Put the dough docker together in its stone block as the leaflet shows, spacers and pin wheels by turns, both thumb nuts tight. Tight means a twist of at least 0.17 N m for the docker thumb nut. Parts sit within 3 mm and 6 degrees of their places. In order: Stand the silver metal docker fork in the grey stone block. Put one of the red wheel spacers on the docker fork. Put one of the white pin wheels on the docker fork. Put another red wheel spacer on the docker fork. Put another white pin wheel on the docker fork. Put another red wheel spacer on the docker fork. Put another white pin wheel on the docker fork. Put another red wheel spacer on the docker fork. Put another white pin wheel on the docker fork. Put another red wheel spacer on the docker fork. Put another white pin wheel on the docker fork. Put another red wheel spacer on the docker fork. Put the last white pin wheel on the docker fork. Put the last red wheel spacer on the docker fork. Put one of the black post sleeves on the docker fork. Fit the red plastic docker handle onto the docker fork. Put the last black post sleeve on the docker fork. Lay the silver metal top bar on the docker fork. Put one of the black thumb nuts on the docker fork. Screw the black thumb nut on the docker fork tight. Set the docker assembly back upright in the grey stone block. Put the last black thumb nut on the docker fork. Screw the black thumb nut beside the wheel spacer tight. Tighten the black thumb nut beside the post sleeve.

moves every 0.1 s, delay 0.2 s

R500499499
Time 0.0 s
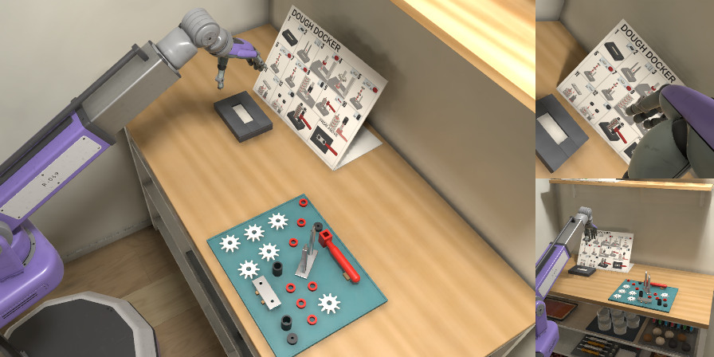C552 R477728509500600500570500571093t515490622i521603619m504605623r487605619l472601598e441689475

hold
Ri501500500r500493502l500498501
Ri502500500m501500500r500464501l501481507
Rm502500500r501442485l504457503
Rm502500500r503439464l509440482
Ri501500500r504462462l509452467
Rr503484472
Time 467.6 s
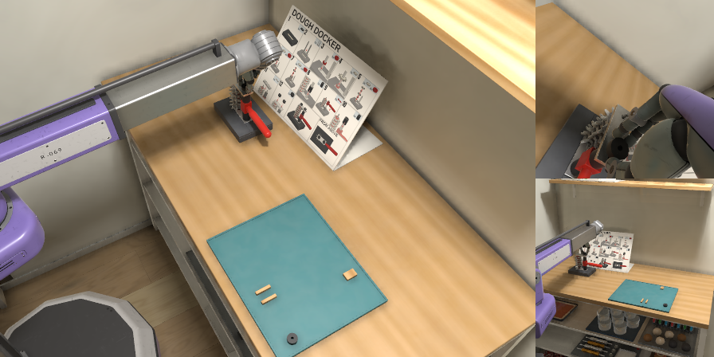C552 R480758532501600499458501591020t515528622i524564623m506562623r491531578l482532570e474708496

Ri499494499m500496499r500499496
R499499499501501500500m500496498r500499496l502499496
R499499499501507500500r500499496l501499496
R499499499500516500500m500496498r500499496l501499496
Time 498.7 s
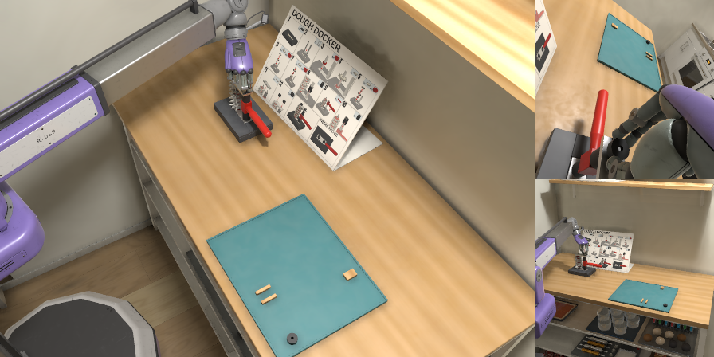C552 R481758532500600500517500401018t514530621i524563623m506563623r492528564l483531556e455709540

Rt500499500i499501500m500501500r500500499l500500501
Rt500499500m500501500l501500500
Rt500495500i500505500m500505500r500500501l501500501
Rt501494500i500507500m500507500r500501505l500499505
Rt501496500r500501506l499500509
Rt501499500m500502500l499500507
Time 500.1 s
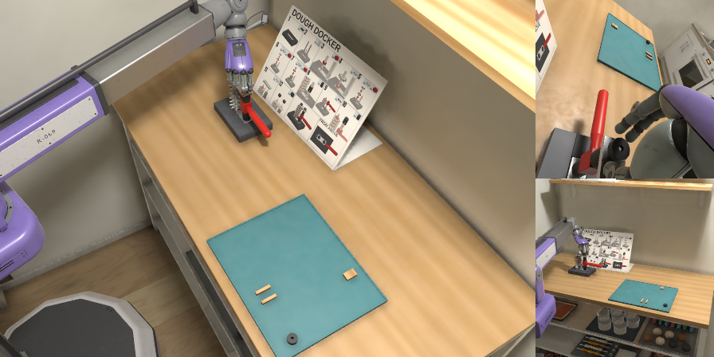C552 R481758532500600500517500401033t515523622i524571623m506571623r491532578l482532569e455709540

R500499499500493500500
R500499499500484500500
R499499498500468500500
R499498498500455500500
R499498498500447499500
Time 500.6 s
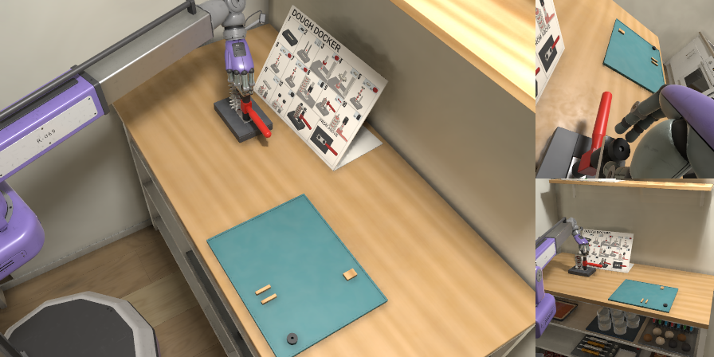C552 R481758532499600500527500404033t515523622i524571623m506571623r492532578l482532570e453709539

R499499499501445499500
R499499498501445499500
R500499498501445500500
R500499498501445500500
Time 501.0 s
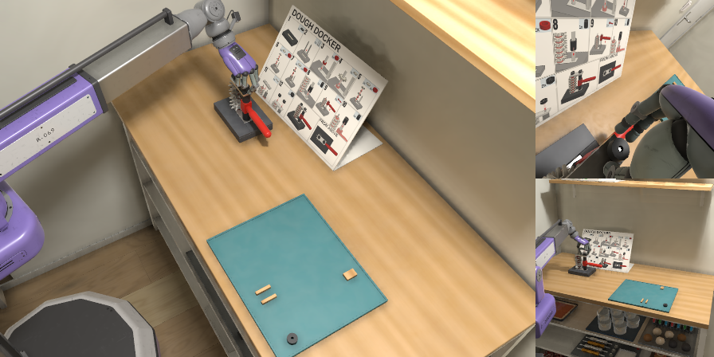C552 R481758532499600499582501443033t515523622i524571623m506571623r492532578l482532570e439709527

R500499499501445499500
R499498499502444499500
R499498498502445500500
R500498497502445500500
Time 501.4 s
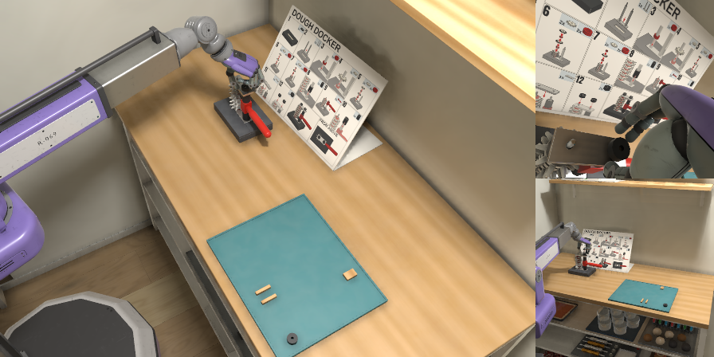C552 R481759532499600498599501516033t515523622i524571623m506571623r492532578l482532571e436709508

R501498498502446500500
R501499498502445501500
R501499498501445501500
R501499499501444501500
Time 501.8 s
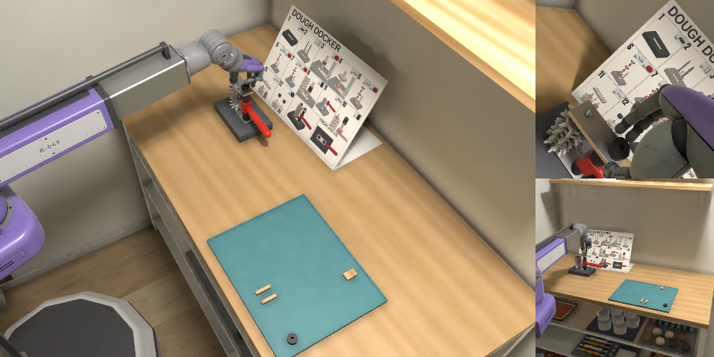C552 R480758532500600498560501580033t515523622i524571623m506571623r492532578l482532571e446709494

R501498499501446501500
R500498499501456502500
R500499498501467502500
R500499499501481501500
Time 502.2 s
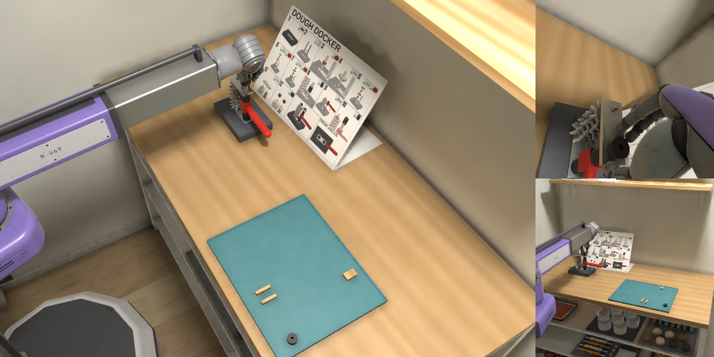C552 R480758532502600499488501599033t515523622i524571623m506571623r492532578l482532571e465709492

hold
hold
hold
Rt500503500i500496500m500496500
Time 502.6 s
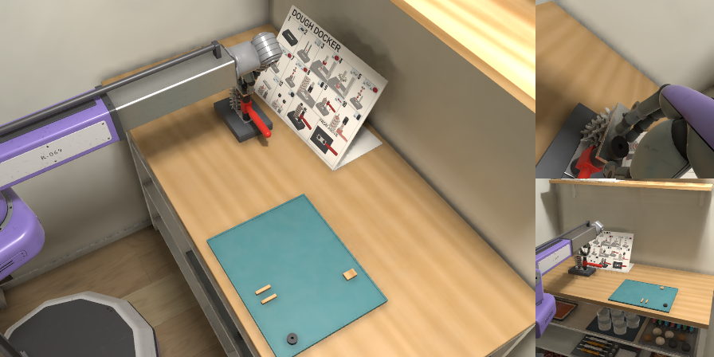C552 R481758532501600500458500591033t515523622i524571623m506571623r492532578l482532571e474709495

Rt500504500i500495500m500495500
Rt500504500i500495500m500495500
Rt500504500i500495500m500495500
Rt500504501i500495500m500495500
Rt500503500i500494499m500495500
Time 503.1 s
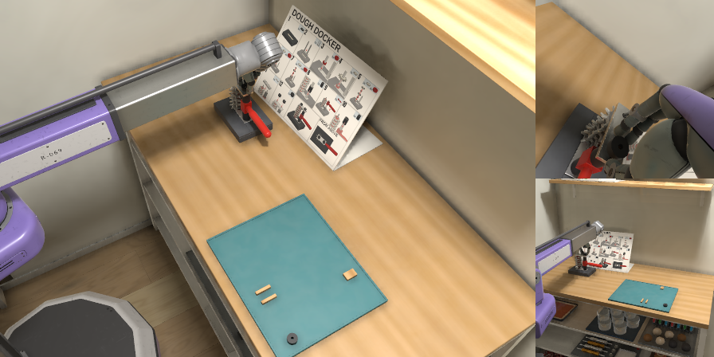C552 R481758532500600500458500591025t515527622i524567623m506566623r492532578l482532571e474709495

Ri500499500m500499500
Rt500505498i500497499m500498498r500499499l501500500
Rt500510497i499495499m500496498r500499496l501499497
Rt501512496i499492498m500493497l502499496
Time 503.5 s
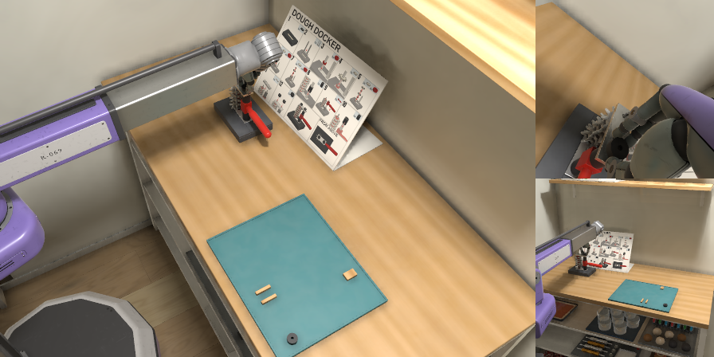C552 R480758532500600500458500591019t515529622i524564623m506563624r492532578l482532571e474709495

Rr500499496l502499496
Rr500499496l502499496
Rr500499496l501499496
Rr500499496l501499496
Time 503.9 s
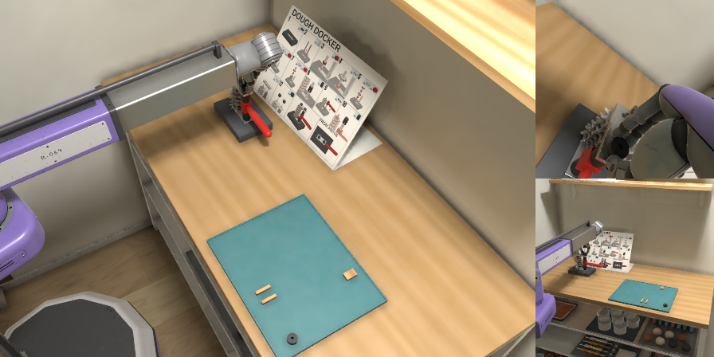C552 R480758532500600500459500591017t515530622i524563623m506562623r492531575l483531567e474709495

Rr500499496l501500496
R499498499500501500500r500499496
R499499499500507500500r500499496l500500498
R499499498500515500500r500499496l500500498
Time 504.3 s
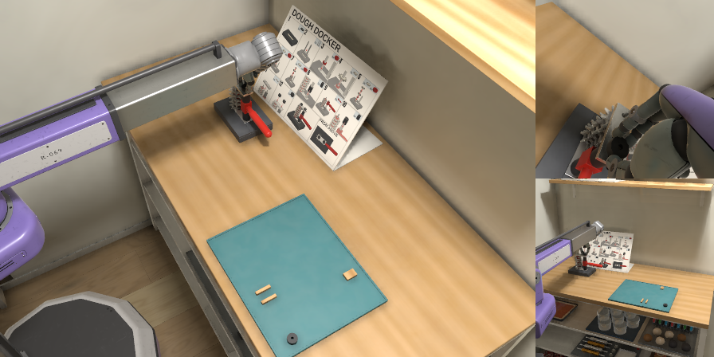C552 R481758532500600500459500591017t515531622i524563623m506562623r492529570l484530561e474709495

R499499499500526500500
R499499499500535500500r500500496l500501499
R499499499500539500500
R499499499500541499500
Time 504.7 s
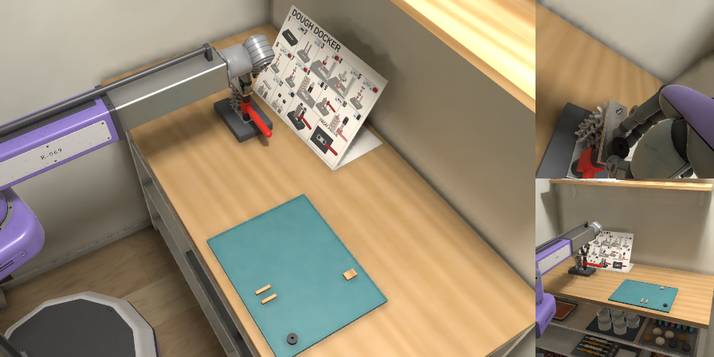C552 R480759532500600500484500599017t515530622i524563623m506562623r492528567l484530558e469709493

R499499499500541499500
R499499499500541499500
R499499499500541499500t504511497r500500498l501500500
R499499499500540499500
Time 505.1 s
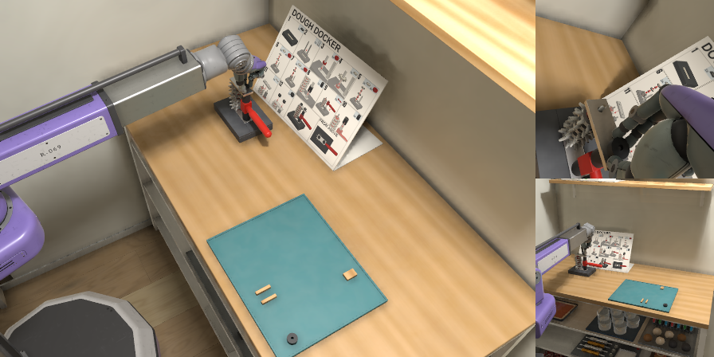C552 R480759532499600499539501592017t514530622i524563623m506562623r492528565l483531557e454709491

R499499499500541499500
R499499500500541499500
R500499500500541499500
R500499499499541499500
